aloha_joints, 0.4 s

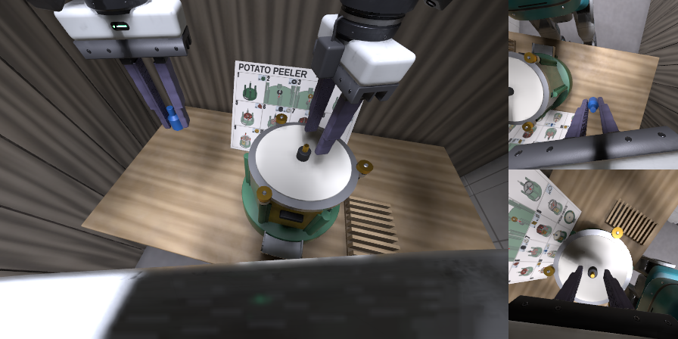R joints 109 39 -82 113 -68 102 -18, 372 -138 287, 0 0 -100, -99 -10 0, 50. L joints 111 35 -85 102 111 -103 -109, 414 136 304, 0 0 -100, -2 100 0, 23. Torso joints 327. Base. Head -3 56. Camera 141 -4 524, 56 -3 -83, -5 -100 0
[1.936, 0.611, -1.478, 1.774, 1.935, -1.798, -1.901, 0.18, 1.905, 0.678, -1.437, 1.972, -1.193, 1.772, -0.321, 0.39, 0.327, 0.000, 0.000, 0.000, -0.052, 0.977]

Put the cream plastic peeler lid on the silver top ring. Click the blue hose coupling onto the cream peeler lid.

[1.936, 0.566, -1.475, 1.763, 1.939, -1.790, -1.868, 0.00, 1.917, 0.812, -1.438, 1.979, -1.193, 1.821, -0.684, 0.39, 0.327, 0.000, 0.000, 0.000, -0.050, 0.976]
